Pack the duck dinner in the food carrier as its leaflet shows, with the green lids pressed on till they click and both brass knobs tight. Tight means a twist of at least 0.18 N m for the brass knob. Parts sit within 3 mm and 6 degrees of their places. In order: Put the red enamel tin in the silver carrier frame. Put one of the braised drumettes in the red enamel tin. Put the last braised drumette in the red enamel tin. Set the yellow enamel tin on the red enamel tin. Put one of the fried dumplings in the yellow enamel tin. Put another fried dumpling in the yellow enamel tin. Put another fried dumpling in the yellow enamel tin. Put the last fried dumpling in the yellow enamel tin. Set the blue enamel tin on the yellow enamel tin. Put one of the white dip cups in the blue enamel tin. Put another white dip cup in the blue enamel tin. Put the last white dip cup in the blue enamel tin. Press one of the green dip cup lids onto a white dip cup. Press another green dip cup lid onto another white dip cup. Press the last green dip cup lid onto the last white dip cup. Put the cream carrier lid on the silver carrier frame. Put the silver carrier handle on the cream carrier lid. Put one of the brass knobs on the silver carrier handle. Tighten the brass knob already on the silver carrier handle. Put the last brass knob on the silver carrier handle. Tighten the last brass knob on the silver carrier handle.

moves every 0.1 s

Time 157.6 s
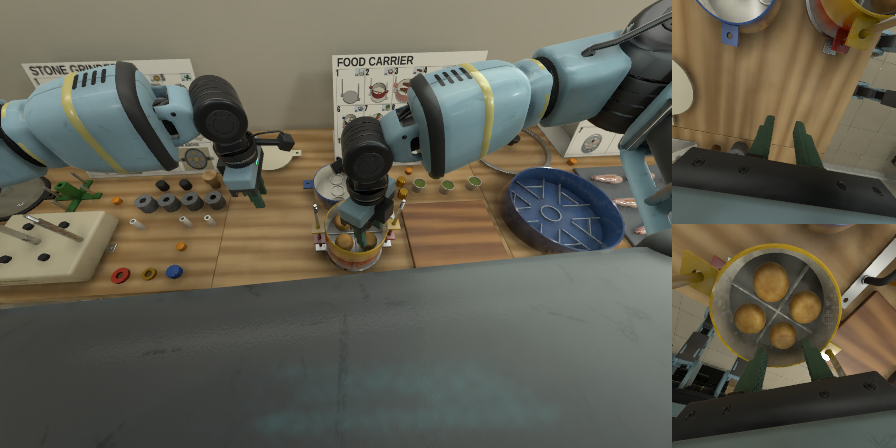C560 R521611307515598488563500577047e586527312 L460605327500600500506500400027e394541287 E494560

R500456501500500500503e505473493
R500456500e505475493
R501458499e506479493
R507464504500502500500e511483492
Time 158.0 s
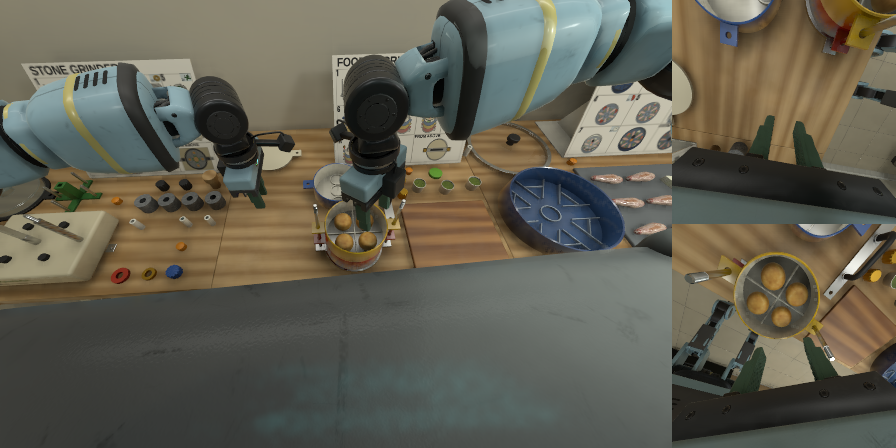C560 R522590307515598488563500578053e588517309 L460605327500600500506500400027e394541287 E494560

R516472511501505500500e518487490
R527487519501508500500e527496489
R534492526502510501505
R538501527501510501500
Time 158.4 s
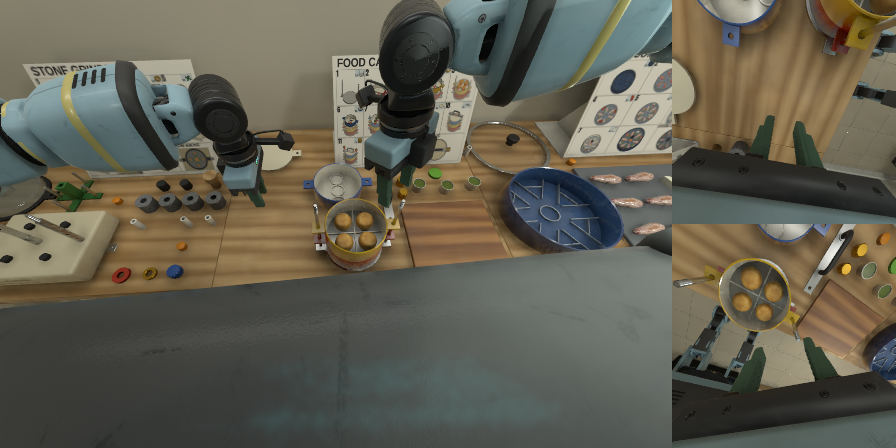C560 R530582314513599489569499572053e599514305 L460605327500600501506501400027e394541288 E494560

R537501527502511501497
R536499526503511501500
R536499526503511501500
R536501527502511501500e521504487
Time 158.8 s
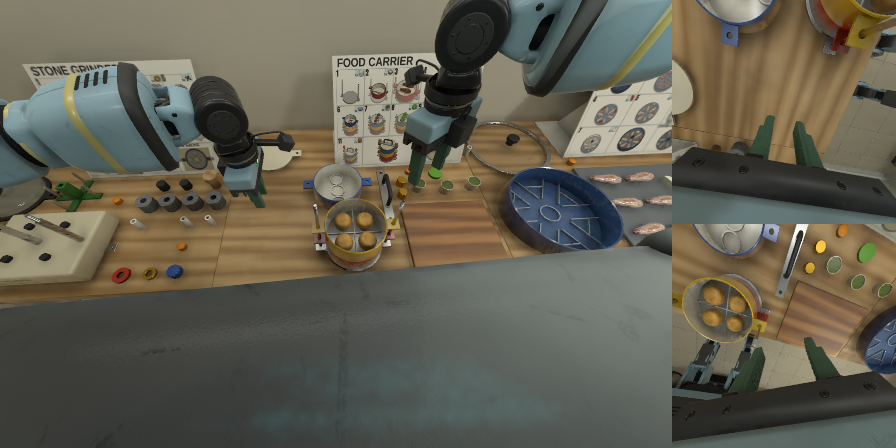C560 R546582325509599490580498560055e612518299 L460605327500600500506500400027e394541287 E494560

R536504528502510501500
R536506526503510501500 L503501503500502500500
R537509523503510500500 L508502505500504500500
R538509523503510500500 L514502508500507500500
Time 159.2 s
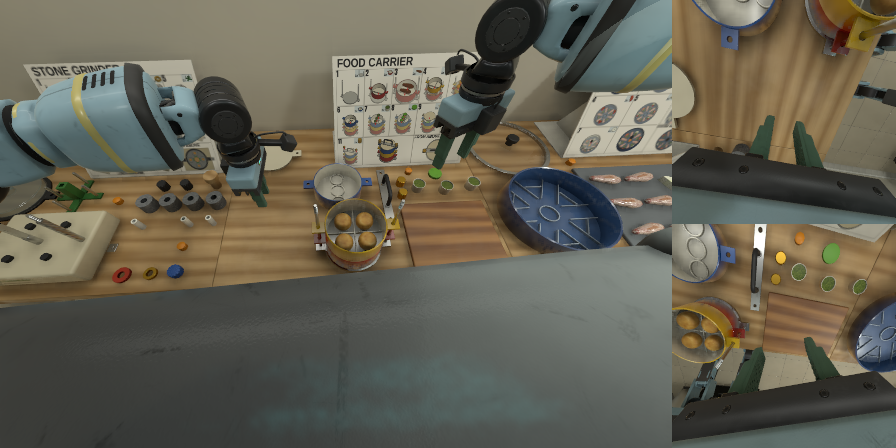C560 R563585338506600493589498545055e620521294 L461606329500600500503500400027e396541289 E494560

R539511523502509501500 L517502510500510500500
R538513522502509501500e512507491 L520502512500512500500
R538514521502509501500e509506493 L522502513500512500500
R537514521502510501500 L522503514500512500500
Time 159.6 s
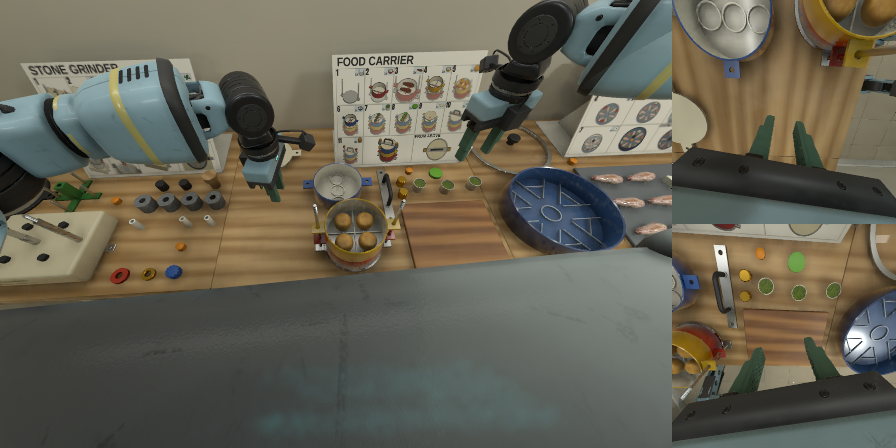C560 R580589347503600494595499532055e625524290 L470607333500600499487499401027e404542293 E494560

R535511522503510501500 L522501515501512500500
R535515521503509500500 L521506513500512500500
R536513521503509501500 L521504513500512500500
R537513521502509501500 L521504512500512500500
